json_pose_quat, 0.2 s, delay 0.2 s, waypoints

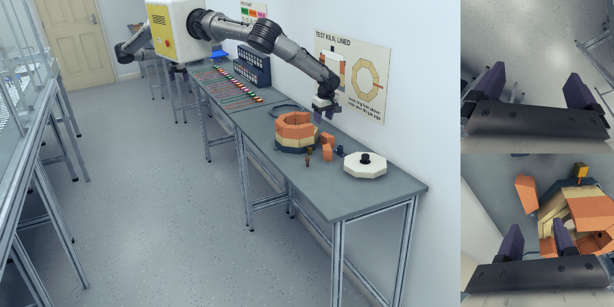R 302 -653 985, 2 16 -99, -99 12 0, 48. L 170 522 952, 0 0 -100, 50 -87 0, 94. Base. Camera -732 -1691 1636, 42 77 -48, 84 -53 -12
{"right": {"position": [0.302, -0.653, 0.985], "rotation": [0.062, -0.662, 0.744, 0.056], "gripper": 0.048}, "left": {"position": [0.170, 0.522, 0.952], "rotation": [0.000, -0.966, -0.260, 0.001], "gripper": 0.094}, "base": [0.000, 0.000, 0.000]}

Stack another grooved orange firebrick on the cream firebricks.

{"right": {"position": [0.312, -0.662, 0.933], "rotation": [0.061, -0.665, 0.743, 0.054], "gripper": 0.051}, "left": {"rotation": [0.002, -0.966, -0.257, 0.000]}}
